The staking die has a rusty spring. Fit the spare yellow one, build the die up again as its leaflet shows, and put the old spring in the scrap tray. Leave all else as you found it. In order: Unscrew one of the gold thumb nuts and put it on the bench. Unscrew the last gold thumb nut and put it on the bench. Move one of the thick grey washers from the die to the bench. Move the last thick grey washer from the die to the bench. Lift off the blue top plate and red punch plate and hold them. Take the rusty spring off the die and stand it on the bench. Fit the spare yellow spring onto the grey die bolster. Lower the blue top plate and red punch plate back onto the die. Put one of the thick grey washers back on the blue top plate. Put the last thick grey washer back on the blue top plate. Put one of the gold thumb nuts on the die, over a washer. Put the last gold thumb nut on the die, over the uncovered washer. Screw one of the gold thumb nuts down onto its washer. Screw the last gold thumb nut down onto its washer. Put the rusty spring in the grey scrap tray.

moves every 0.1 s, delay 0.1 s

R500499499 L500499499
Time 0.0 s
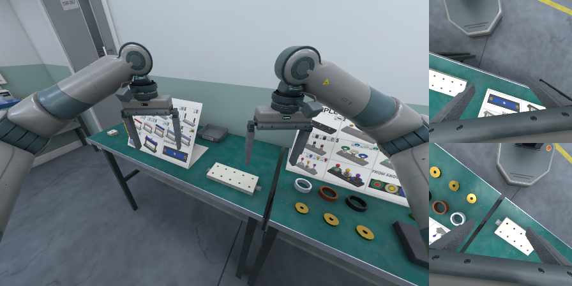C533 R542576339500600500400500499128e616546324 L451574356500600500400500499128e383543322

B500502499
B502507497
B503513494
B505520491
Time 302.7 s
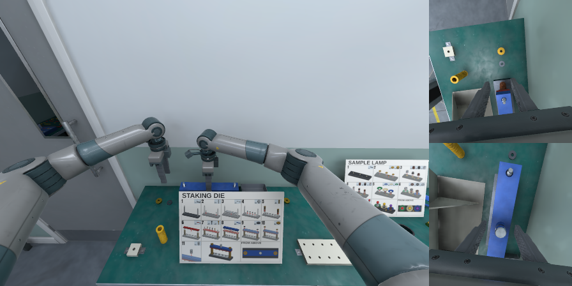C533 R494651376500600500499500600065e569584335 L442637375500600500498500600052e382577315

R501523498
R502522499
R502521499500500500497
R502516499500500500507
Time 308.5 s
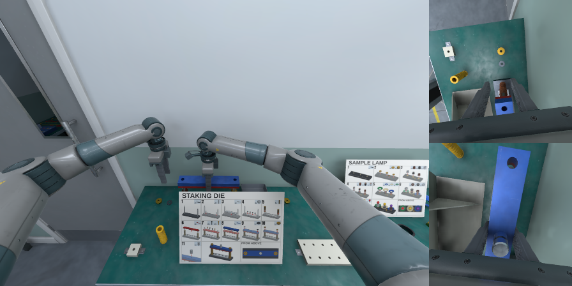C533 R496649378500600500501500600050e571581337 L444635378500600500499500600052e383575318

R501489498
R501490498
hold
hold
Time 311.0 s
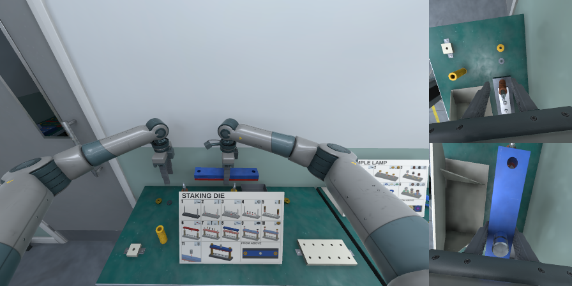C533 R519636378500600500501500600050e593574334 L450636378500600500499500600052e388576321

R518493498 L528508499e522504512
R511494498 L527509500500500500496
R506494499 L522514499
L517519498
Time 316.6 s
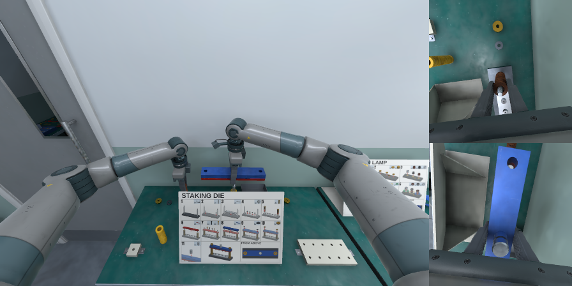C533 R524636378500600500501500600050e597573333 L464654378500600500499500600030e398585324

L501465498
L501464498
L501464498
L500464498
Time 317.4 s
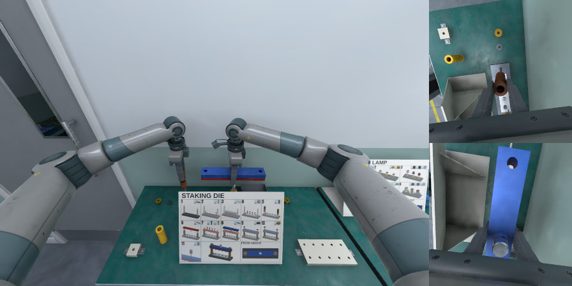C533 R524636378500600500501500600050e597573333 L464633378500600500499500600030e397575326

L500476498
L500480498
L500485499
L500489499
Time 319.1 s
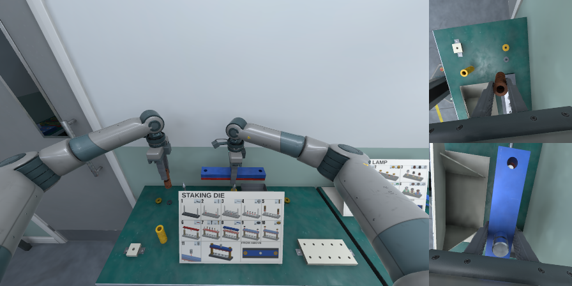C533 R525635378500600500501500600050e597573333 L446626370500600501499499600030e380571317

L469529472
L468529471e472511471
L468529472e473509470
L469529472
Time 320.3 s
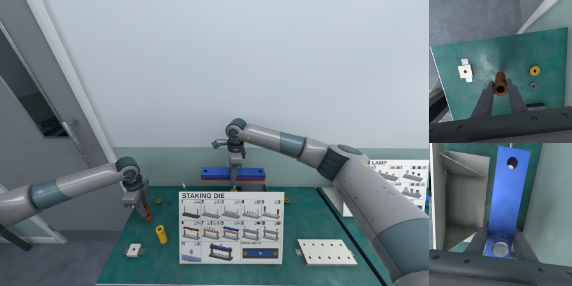C533 R525636378500600500501500600050e597574333 L423665352500600500499500600030e361588293

hold
hold
L500498499
hold
hold
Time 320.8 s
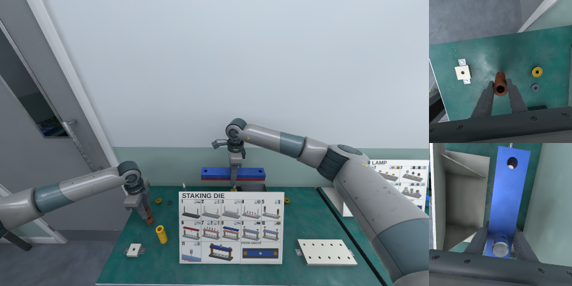C533 R525636378500600500501500600050e597574333 L423668352500600500499500600030e361588293

L501498498
L501499498
L501500499
L501502499
L501502499
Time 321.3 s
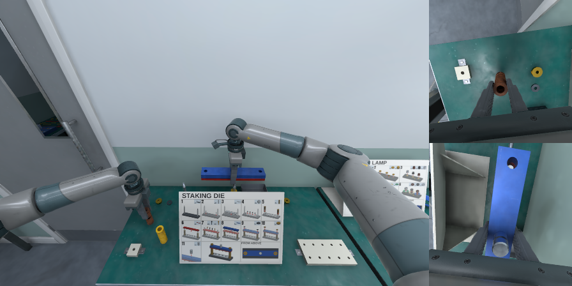C533 R525636378500600500501500600050e597573333 L423668352500600500499500600030e362588293

L501503499
L501502499
L501502499
L501502499
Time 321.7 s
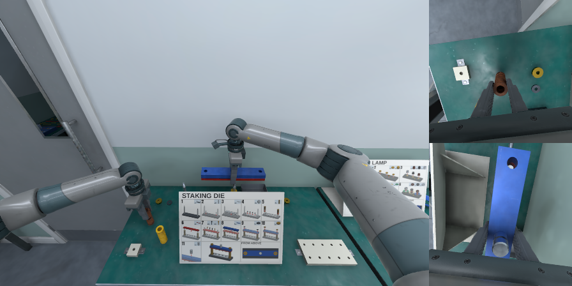C533 R525636378500600500501500600050e597573333 L423670352500600500499500600030e362589293

L502503499
L502503498
L501502498
L501502498
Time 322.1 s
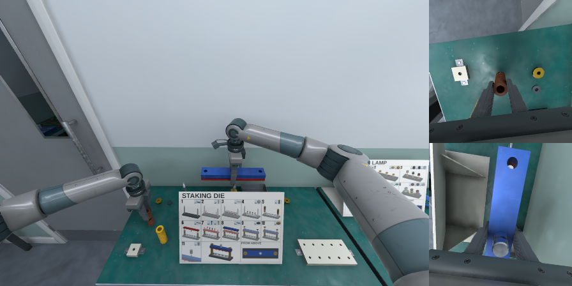C533 R525636378500600500501500600050e597573333 L424671352500600500499500600030e362590294

L501498499
L500498499
hold
hold
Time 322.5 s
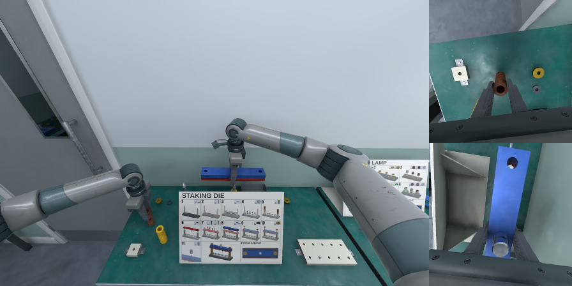C533 R522638376500600500500500600050e595576332 L421673349500600500498500600030e361592290

hold
L501498498
L501499498500500500524
hold
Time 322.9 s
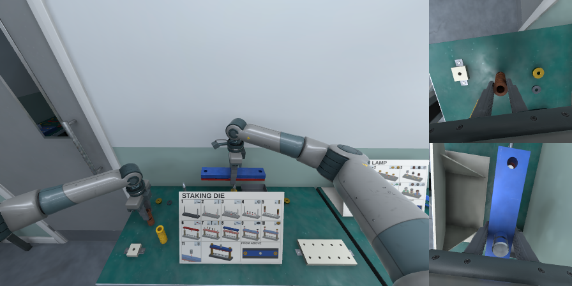C533 R525636378500600500501500600050e597574333 L423671352500600500499500600030e362590293

hold
hold
L500498498
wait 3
L501493499
L500486499
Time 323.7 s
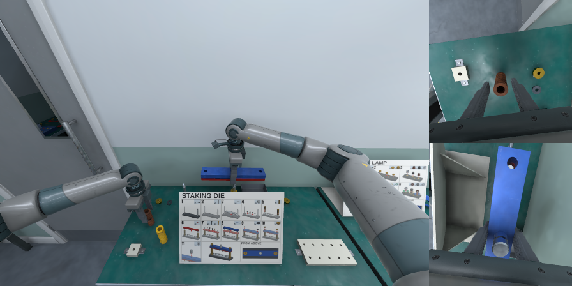C533 R525636378500600500501500600050e597574333 L423671352500600500499500600054e362590293

L500476499
L501469498501500501500
L504465495
L509467490
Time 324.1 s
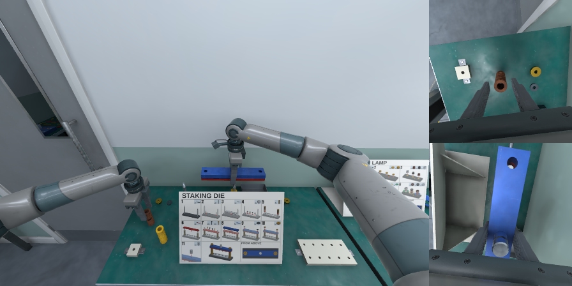C533 R525636378500600500501500600050e597574333 L423665352500600500499500600054e361587293

L518476482
L525486475
L531492470
L533494468
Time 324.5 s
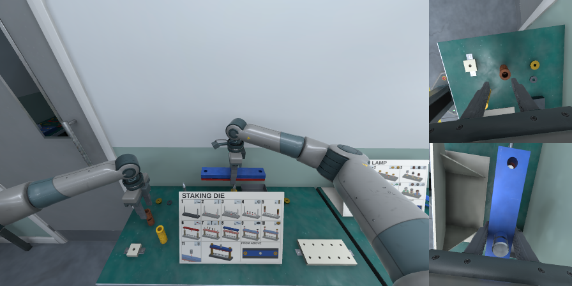C533 R525636378500600500501500600050e597574333 L430656346500600501499499600054e362585295

L534495468
L532497469
L526503474
L518510481
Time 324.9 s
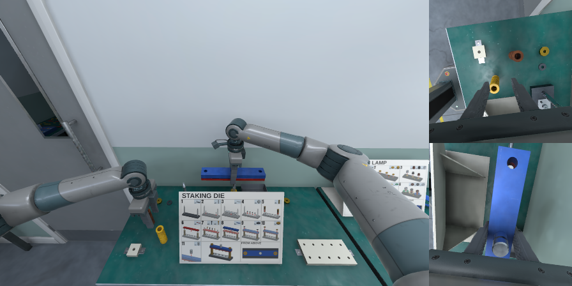C533 R525636378500600500501500600050e597574333 L440655337499600501499499600054e364587297

L510514489
L504514494
L501510497
hold
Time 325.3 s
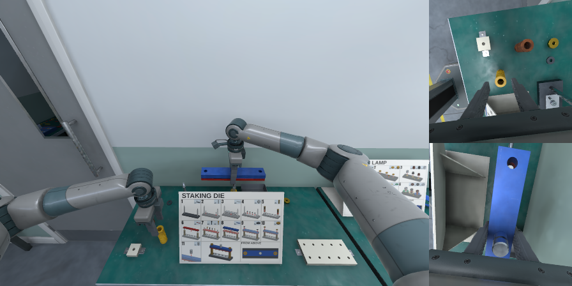C533 R524636378500600500501500600050e597574333 L444659332499600501499499600054e366591298

hold
hold
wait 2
L501501498500500500503
L501503499500500500496
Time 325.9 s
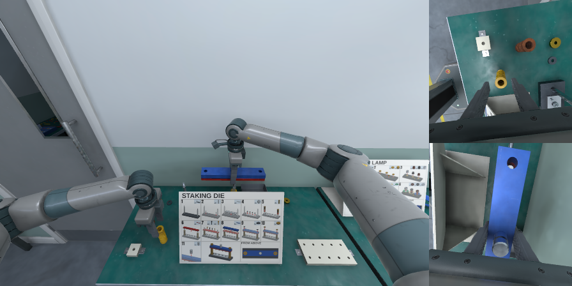C533 R525636378500600500501500600050e597574333 L444660332500600500499500600054e366592298

L501508499
L501511499500500500495
L500514498e502504500
L500516499500500500496
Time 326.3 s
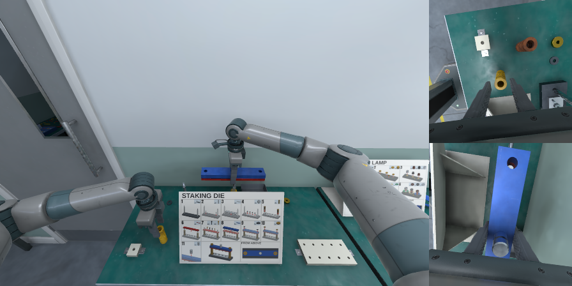C533 R525636378500600500501500600050e597574333 L444665332500600500499500600047e367593298

L500516499
L500515499
L500511499
L501507500
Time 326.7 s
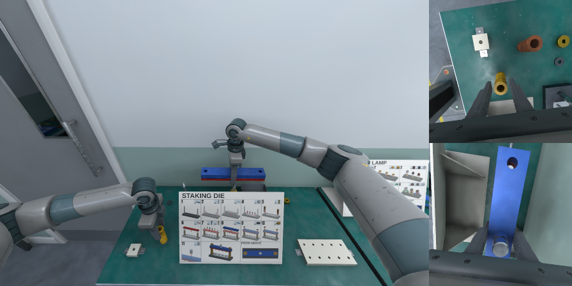C533 R525636378500600500501500600050e597574333 L444670332500600500499500600043e367595297

L501503499500500499500
hold
hold
L500498498501500500495
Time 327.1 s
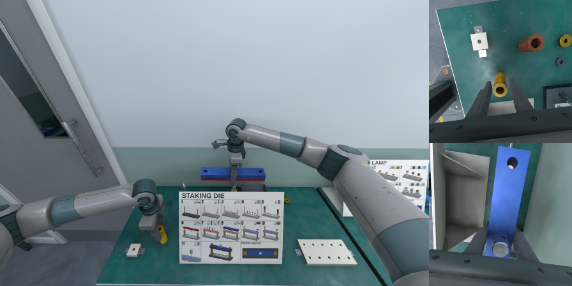C533 R525636378500600500501500600050e597574333 L444672333501600500499500600043e367596297

hold
L501499499500500500495
L501499499500500500495
L501499499500500500495
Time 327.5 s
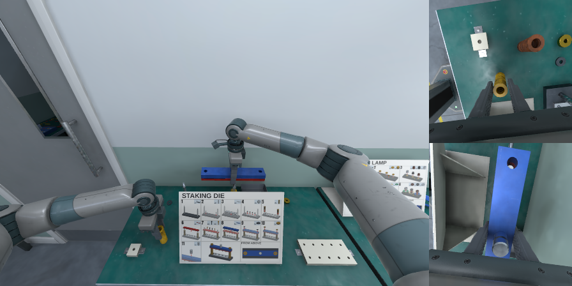C533 R525636378500600500501500600050e597574333 L444671333501600500499500600033e367596297

L500498499500500500495
hold
hold
L501499498501500500495
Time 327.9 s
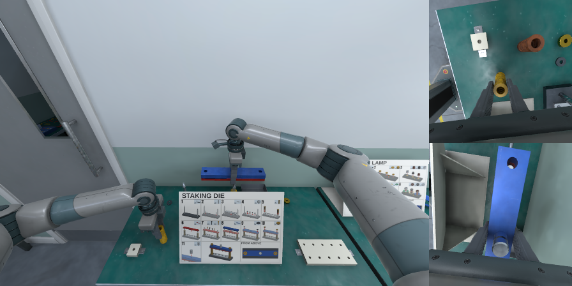C533 R525636378500600500501500600050e597574333 L444671333501600500499500600032e367596296

hold
hold
hold
hold
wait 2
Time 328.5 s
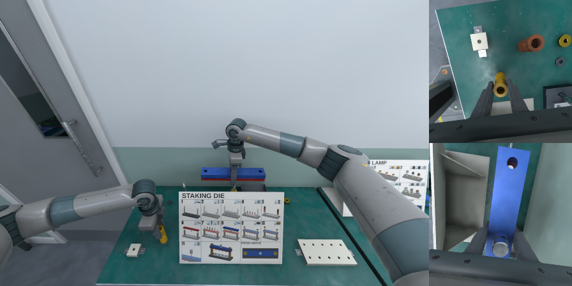C533 R525636378500600500501500600050e597574333 L444672333501600500499500600031e367596296

L501499499
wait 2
L502493499500500500500
L502485499
L502472499
L501462500500500501500
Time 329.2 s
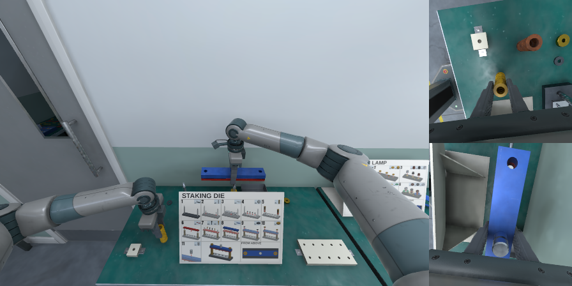C533 R525636378500600500501500600050e597574333 L445669333501600500499500600031e367595297

L501455506
L501454515
L501455525
L501456532
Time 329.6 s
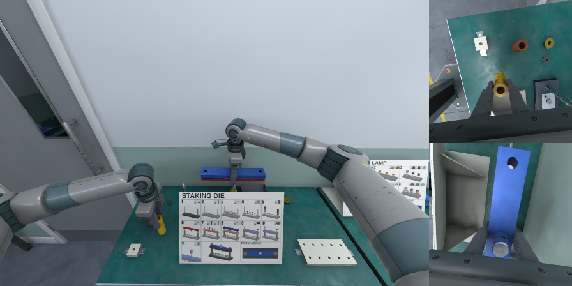C533 R522638376500600500500500600050e595576332 L443654335500600500498500600031e366589298

L501457534
L500458534
L500459534
L499459534
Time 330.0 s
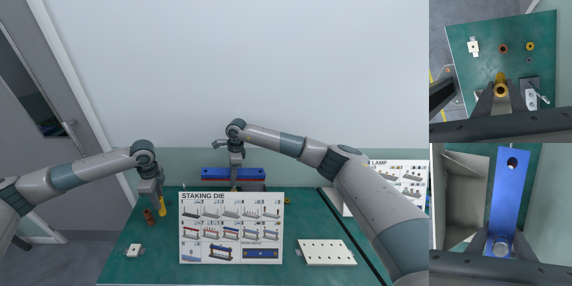C533 R525636378500600500501500600050e597574333 L445640349500600499499501600031e371582306

L501459535
L504461534
L513467533e525480524
L523475531
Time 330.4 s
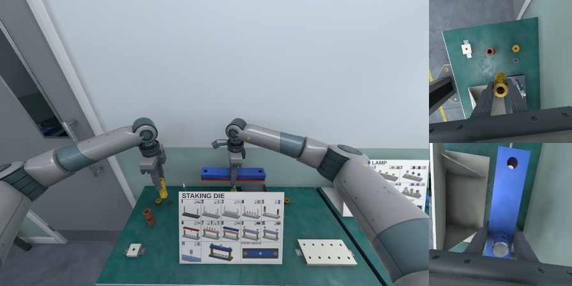C533 R525636378500600500501500600050e597574333 L446625363500600499499501600031e378573315

L533484530
L540489529
L540495526
L535500521
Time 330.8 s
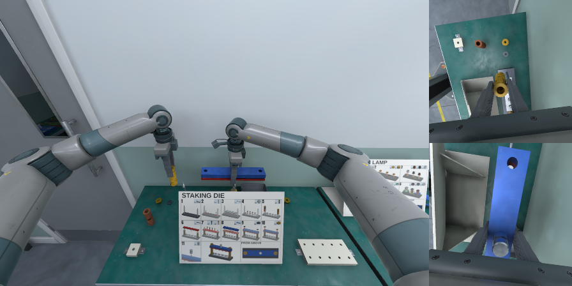C533 R525635378500600500501500600050e597573333 L457620373500600499499501600031e388569322

L523505513
L512508506
L504506501
hold
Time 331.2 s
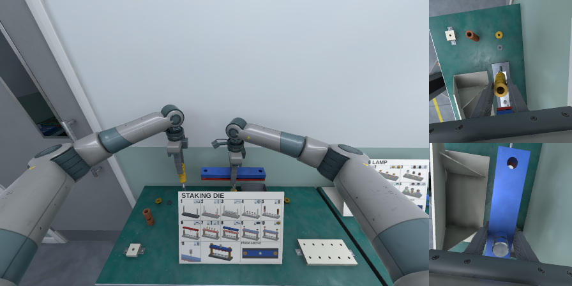C533 R524635377500600500501500600050e597573332 L464623378500600500499500600031e397570327

hold
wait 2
L500499498
L499500498
L498502498
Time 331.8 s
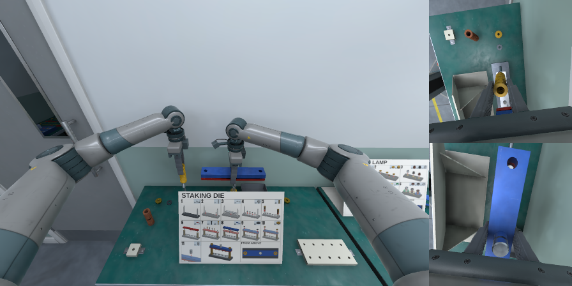C533 R524635378500600500501500600050e597573333 L464624378500600500499500600031e397570327

L498503498
L499503498
L500504498
L501504498
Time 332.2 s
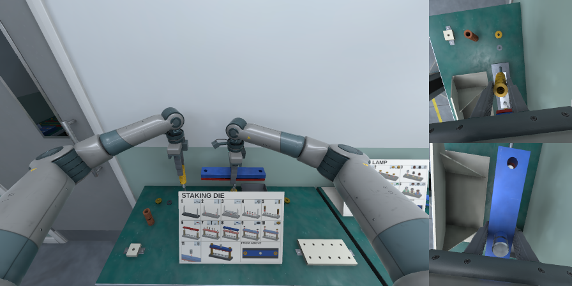C533 R524635378500600500501500600050e597573333 L464626378500600500499500600031e397572327

L501505498
L500505498
L500505498
L499504498
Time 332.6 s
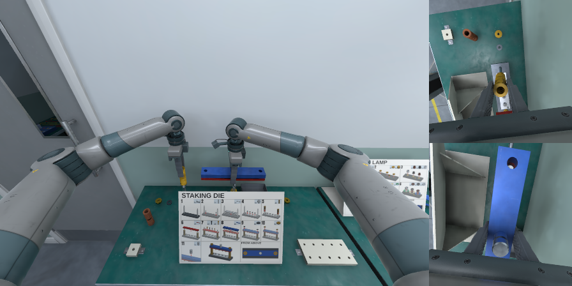C533 R524635378500600500501500600050e597573333 L464628378500600500499500600031e397573326

L500504498
L500505498
L500505498
L500505498
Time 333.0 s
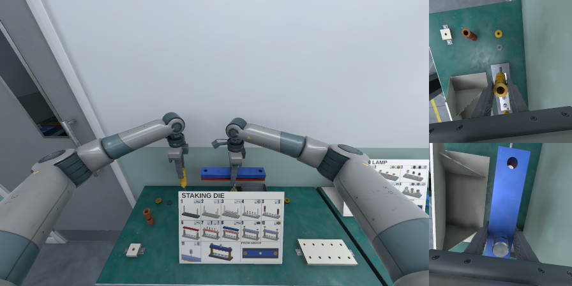C533 R524635378500600500501500600050e597573333 L464631378500600500499500600031e397574326

L500505498
L500505499
L500504499
L500504498
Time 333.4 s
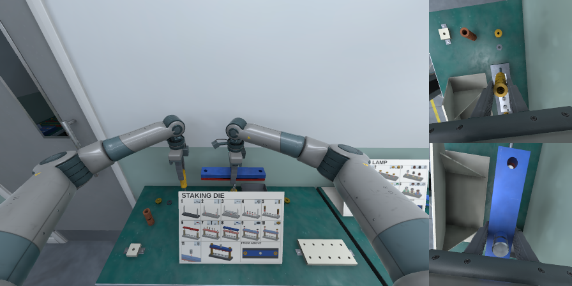C533 R524635378500600500501500600050e597573333 L464633378500600500499500600031e397576326

L500504498
L500505498
L500504498
L500503498
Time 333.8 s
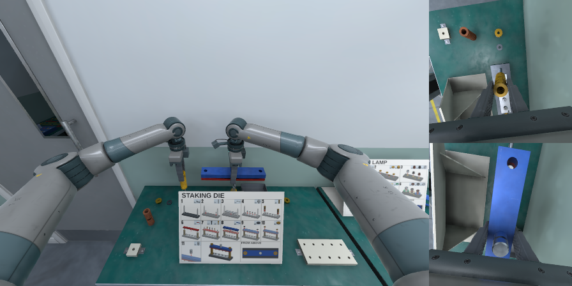C533 R524635378500600500501500600050e597573333 L464635378500600500499500600031e397577326

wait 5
L500497498
hold
L499497498
hold
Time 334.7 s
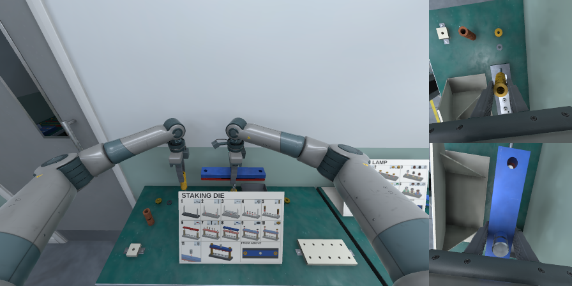C533 R524635378500600500501500600050e597573333 L464636378500600500499500600031e397577326

hold
hold
L500503498
L501509498
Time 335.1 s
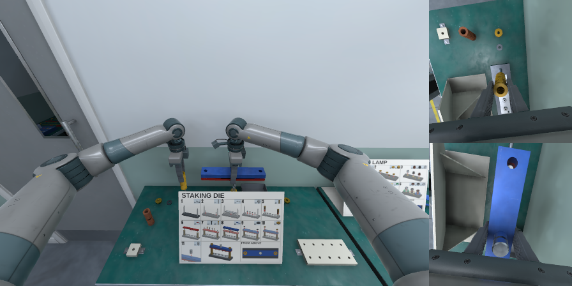C533 R524635378500600500501500600050e597573333 L464636378500600500499500600031e397577326

L501518498
L501524498
L500529498e504513498
L499531498
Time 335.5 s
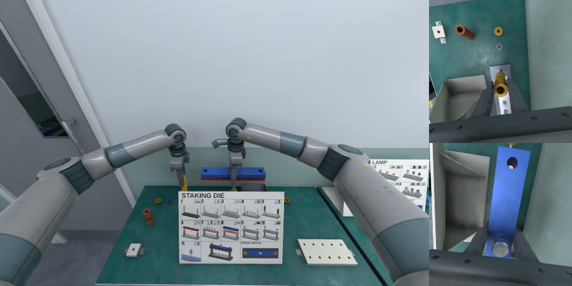C533 R524635378500600500501500600050e597573333 L464645378500600500499500600031e397582325

L500532499
L500533498
L501531498
L501528498
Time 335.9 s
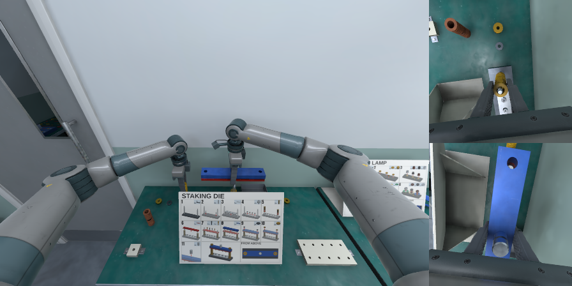C533 R524636378500600500501500600050e597574333 L464658378500600500499500600031e398588323

L501522498
L501517498
L501510498
L501506498
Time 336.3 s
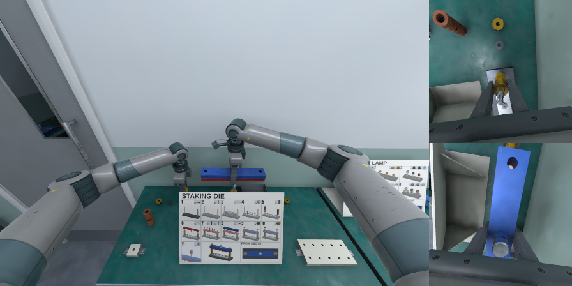C533 R525636378500600500501500600050e597574333 L464665378500600500499500600031e399592322

hold
L501500498
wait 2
L501499498500500500519
hold
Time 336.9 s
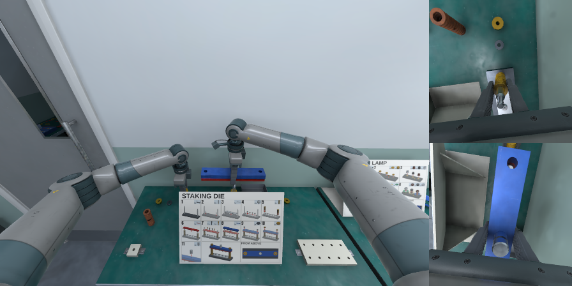C533 R525636378500600500501500600050e597574333 L464666378500600500499500600031e399593322

hold
hold
hold
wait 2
L500493499
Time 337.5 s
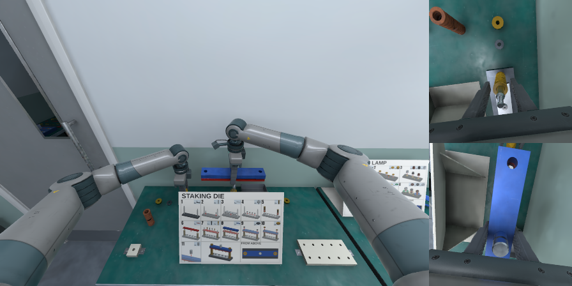C533 R524636378500600500501500600050e597574333 L464666378500600500499500600050e399593322

L500485499
L499473499
L498464498
L499456498
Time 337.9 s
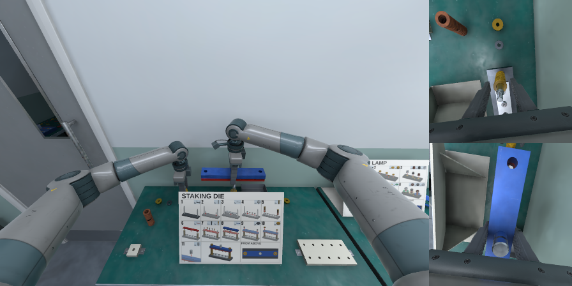C533 R524636378500600500501500600050e597574333 L464661378500600500499500600050e399591323

L500452498e499475507
L498452499
L493456498500501500503
R497494498 L480466497
